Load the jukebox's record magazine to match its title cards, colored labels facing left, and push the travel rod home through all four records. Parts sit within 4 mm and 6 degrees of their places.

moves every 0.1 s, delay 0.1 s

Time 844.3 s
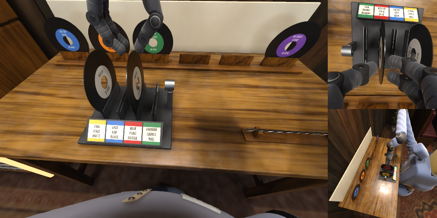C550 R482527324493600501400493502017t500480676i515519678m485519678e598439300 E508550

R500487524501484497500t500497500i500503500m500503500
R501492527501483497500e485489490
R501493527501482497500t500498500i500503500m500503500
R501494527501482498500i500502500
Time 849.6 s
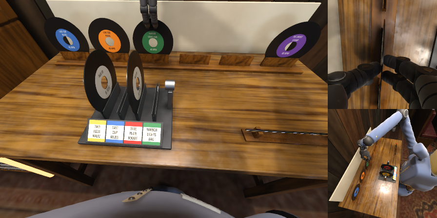C550 R489539392500600500494500400000t500487677i515509678m485509679e566436305 E508550

Rt500511494i500492496m500491496
Rt500515493i500489495m500489495
Rt500514494m500489495
hold
R499497499
R499494499
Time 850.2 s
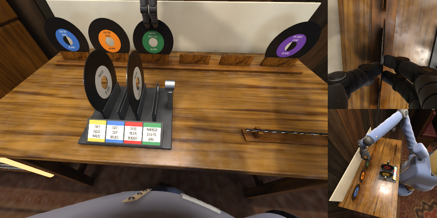C550 R489539392500600500494500400000t500489676i515508678m485508678e566436305 E508550

R499490500
R499487500
R499483499
R499481499
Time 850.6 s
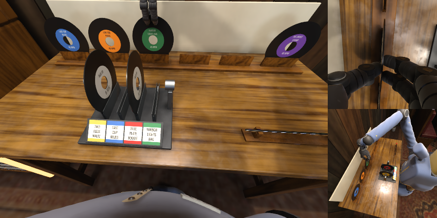C550 R489535392500600500494500400000t500489676i515508678m485508678e564434302 E508550

R499480499501500499500
R499481499
R498482499
R498486500
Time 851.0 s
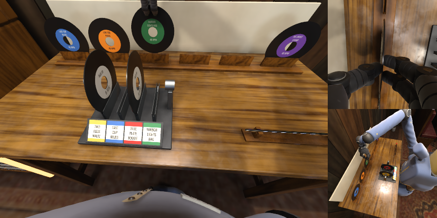C550 R489528392500600500494500400000t500489676i515508678m485508678e562432299 E508550

R498490500
R499492499
hold
hold
